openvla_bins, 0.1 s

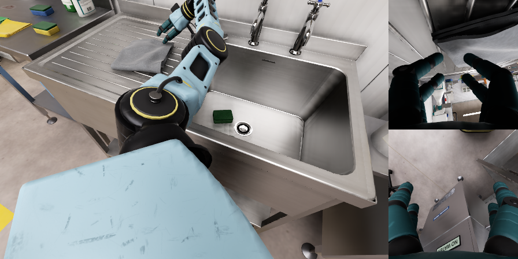R 427 301 109, 0 60 80, -34 -75 56, 112, tips 19 -66 131, 19 66 131, -19 66 131, -19 -66 131. L -123 -399 735, -70 26 67, -40 63 -66, 28, tips 18 22 131, 19 -22 131, -19 -22 131, -19 22 131. Camera 1301, 0 -59 -80

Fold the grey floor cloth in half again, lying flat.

128 128 128 128 128 128 255 128 128 128 128 128 128 128 128 128 128 128 128 127 129 130 128 128 129 66 128 128 128 128 128 128 128 128 128 128 128 128
